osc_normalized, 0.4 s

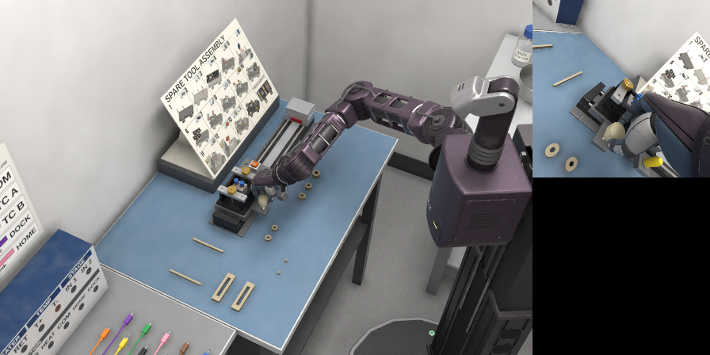R 507 -265 950, 2 -1 -100, 86 -51 3, 13, tips 12 20 104, 13 55 106, 6 37 53, -8 35 47, -18 35 43. Base. Camera 531 916 2391, -2 -66 -75, -100 5 -2

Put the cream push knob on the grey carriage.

[-0.005, -0.008, -0.021, 0.000, 0.000, 0.000, 1.00, 0.000, 0.000, 0.000, 0.000, 0.000, 0.000, 0.000, 0.000, 0.000, 0.000, 0.000, 0.000, 0.000, 0.000, 0.000, 0.000, 0.000, 0.000]
